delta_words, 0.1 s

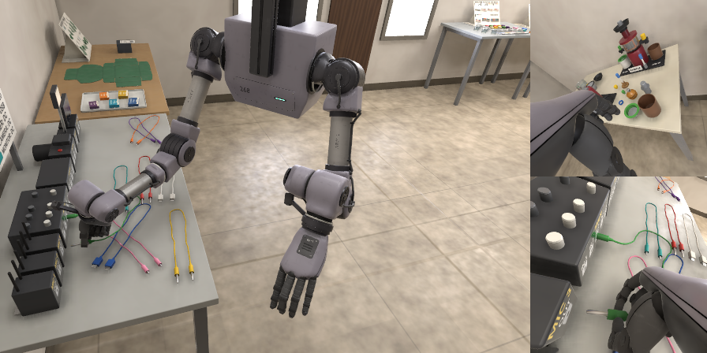R -497 856 809, -17 91 -37, -3 37 93, 2, tips 16 33 108, 22 55 109, 5 45 63, -12 43 56, -28 40 51. L 95 635 508, 0 100 0, 48 0 88, 96, tips 15 12 123, 26 -106 124, 5 -106 125, -16 -106 122, -40 -102 103. Base. Camera 897, 4 57 82, 100 -6 0

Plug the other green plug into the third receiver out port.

R left 8 down 8 near 9 cw 2 close 2t503512494i499489493m500500500r500500501l500500500 L right 0 tipaway 0t500500500i500500500m500500500l500500500 B500500500
